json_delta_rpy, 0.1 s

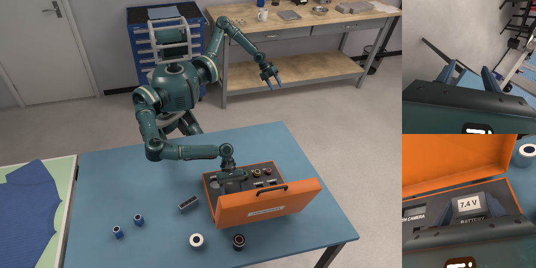R 657 -247 866, 64 -43 -64, -56 -83 0, 72. L 357 523 918, 70 0 -71, 71 -1 70, 60. Base. Camera 1025 -789 1857, -52 51 -69, 71 70 -3

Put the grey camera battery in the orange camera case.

{"right": {"position": {"x": 0.1, "y": -0.1, "z": -1.2}, "grip": 0.56}}
